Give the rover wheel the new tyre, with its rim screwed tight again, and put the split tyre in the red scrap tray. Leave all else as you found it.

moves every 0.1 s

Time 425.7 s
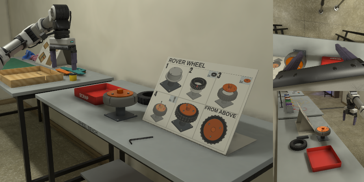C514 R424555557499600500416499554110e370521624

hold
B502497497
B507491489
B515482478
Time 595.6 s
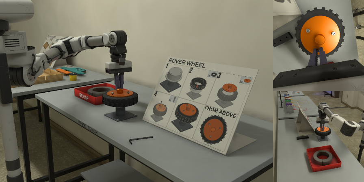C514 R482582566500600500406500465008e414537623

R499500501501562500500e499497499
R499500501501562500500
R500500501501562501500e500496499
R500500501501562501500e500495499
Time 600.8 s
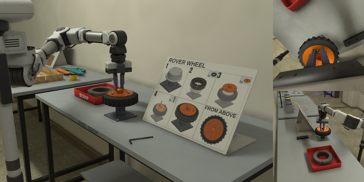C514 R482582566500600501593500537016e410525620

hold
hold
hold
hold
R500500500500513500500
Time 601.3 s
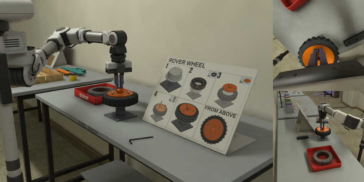C514 R482582566500600501593500537008e410525620

R500500500500536500500
R500500500500552500500
R500500500500558500500
R500500500501559500500e506521504
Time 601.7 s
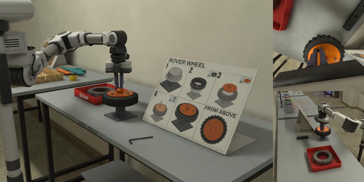C514 R482582566500600500596500473008e412531622

R499500500501559500500
R499500500501559500500
R499500500501559501500e501504501
R499500500501559501500
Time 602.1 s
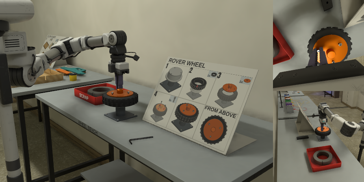C514 R482582566501600501542500409008e414537623

R499500501500559501500e500500500
R499500501500559501500e499495499
R499500501501559501500
R499500501501559500500e500501500
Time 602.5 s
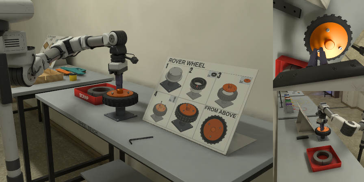C514 R482582566500600500459500409008e414537623

R499500501501559500500e499499500
R499500501501559500500
R499500501501559501500e499495499
R499500501501559501500
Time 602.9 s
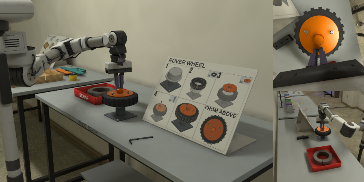C514 R482582566501600500408500461008e414538623

R499500501501559500500e501503500
R500500501501559500500e499497500
R500500501501559500500
R500500501501559500500e499498500
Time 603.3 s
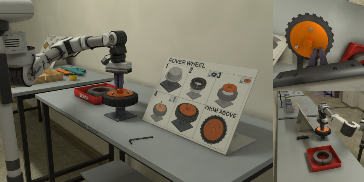C514 R482582566500600500415500553008e414538623

R500500501501559501500e499494499
R499500501501559500500
R499500501501560500500e500500500
R499500501501560500500e499498500
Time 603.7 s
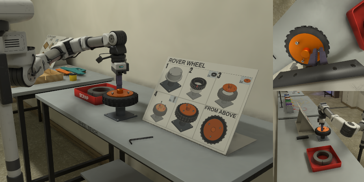C514 R482582566500600500485500599009e413538623

R500500501501559500500
R500500501501546500500
R500500501501524500500
hold
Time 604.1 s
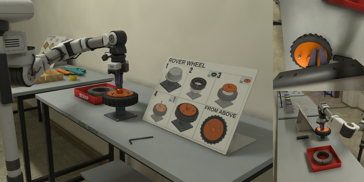C514 R482582566500600500546500589008e414540623

hold
R500500501500500500515
R500500501500500500511
hold
hold
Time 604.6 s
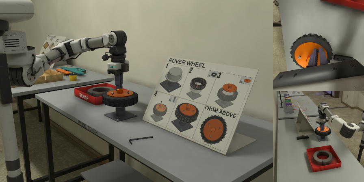C514 R482582566500600500547500588010e414540623

hold
hold
R500499499500495500500
R500495499500475500500
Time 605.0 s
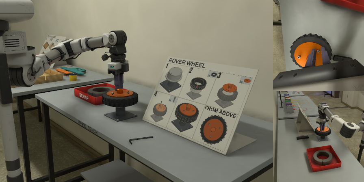C514 R482582566500600500545500589019e414540623

R500491500500453500500
R498491500499441500500
R496493499499439500500
R493496498499439500500e488474496
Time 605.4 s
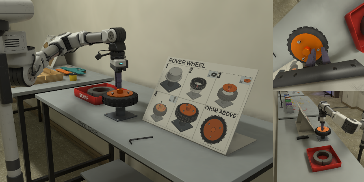C514 R481578566500600500460500592019e412531622

R491498497499439500500
R489499496499438500500
R490500495499438500500e491488498
R491500494500440500500e495494499
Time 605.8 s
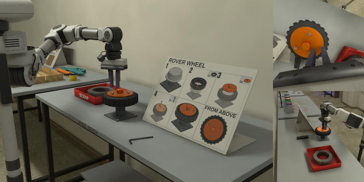C514 R477578564500600500404500527019e407522620

R492500493500441500500e498501501
R492500491499442499500e497494498
R494500491499442499500e499498499
R495500491499441500500e500495498
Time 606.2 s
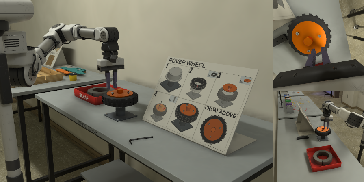C514 R474578561500600501411501455019e406521620

R496501490499441500500e504499498
R498500489500441500500e508502499
R499500489500442500500e508502499
R501500489499442500500e509502498
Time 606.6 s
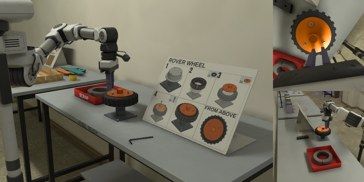C514 R473578557500600501485501401019e408521619

R501500489499441499500e509504499
R503500489499441499500e512508499
R505500490500440500500e512503497
R506501491499439500500e512502496
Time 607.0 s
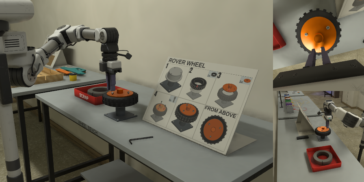C514 R475578552500600500566500425019e413522618

R505502492499438500500e510502497
R504504495499438500500e508504498
R502508498500439500500e505502499
R501508499500452500500e504507501
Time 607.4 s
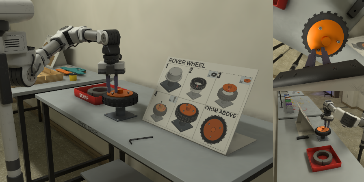C514 R476580550500600501600500502019e416523617

R500504500500475500500e503507502
R500501500
hold
hold
R500500500500500500481
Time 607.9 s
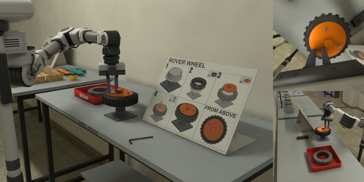C514 R476581550500600500599500514019e417525618

hold
hold
hold
hold
hold
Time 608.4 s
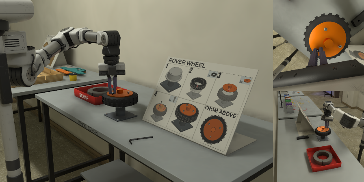C514 R476581550500600500599500515008e417525618

R500500500500514500500
R500500500500538500500
R500500500500555500500
R500500500501561500500e508526505
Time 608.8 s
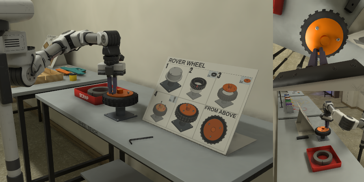C514 R476581550500600500595500469008e418530619

R500500500501562500500
R500500500500562500500e504512501
R500500500500562500500e501503500
R500500500501562500500e501502500
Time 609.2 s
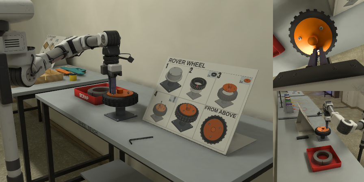C514 R476581550500600500535500406008e420536619

R500500501501562500500e500500500
R500500501501562500500e500498499
R500500500501562500500e499497500
R500500500501562500500
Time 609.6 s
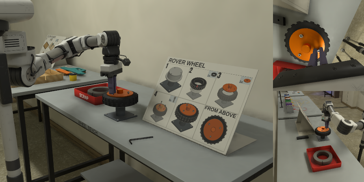C514 R476581550500600500458500409008e420536619

R500500501501562501500e500499500
R500500501501562501500
R500500501501562500500e498497500
R500500501500562500500e499500500
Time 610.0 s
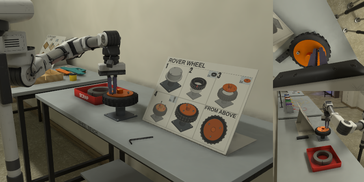C514 R476581550500600500401500487008e421537619

R500500501501562500500e498493499
R500500501501562500500e500499500
R500500501501562500500e500500500
R500500501501562500500e501500499
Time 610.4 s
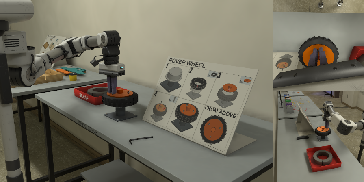C514 R476581550500600500428500570008e420537620

R500500501501562500500e502502499
R500500501501562500500e500498499
R500500501501562500500
R500500501501562500500
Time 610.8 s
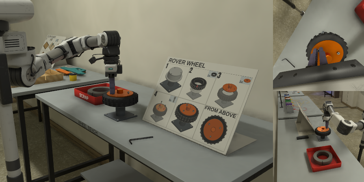C514 R476581550500600500510500600008e421538620

R500500501501548500500
R500500501501524500500
hold
hold
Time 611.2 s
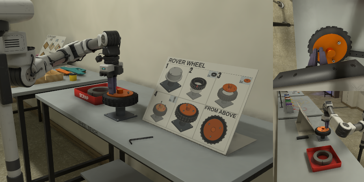C514 R476581550500600500551500586008e423542620

R500500500500500500514
R500500500500500500508
hold
hold
hold
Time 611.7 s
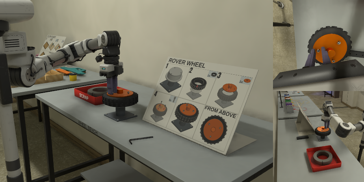C514 R476581550500600500552500586022e423542620

hold
R500500500500496500500
R500500500500475500500
R500500500500452500500
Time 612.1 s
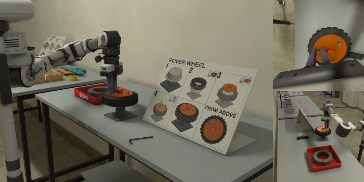C514 R476581550500600500539500592016e422541620

R500500500500440500500
R500500500499438500500e490474498
R500500500499438499500
R500499500499438499500
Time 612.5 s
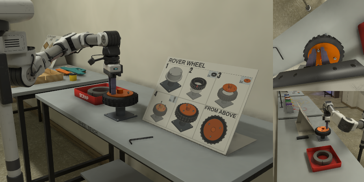C514 R476581550500600500454500589016e418530619

R500500500499438500500
R500500500499438500500e497491498
R500500500499438500500e499497499
R500500500499438500500e501503501
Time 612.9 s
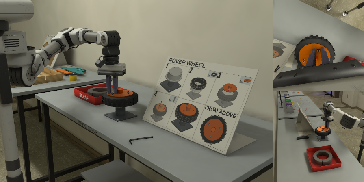C514 R476581550500600500402500519016e417525618

R500500500500438500500e499498500
R500500500500439500500e501501500
R500500500500438500500e501501500
R500500500499438499500e500502501
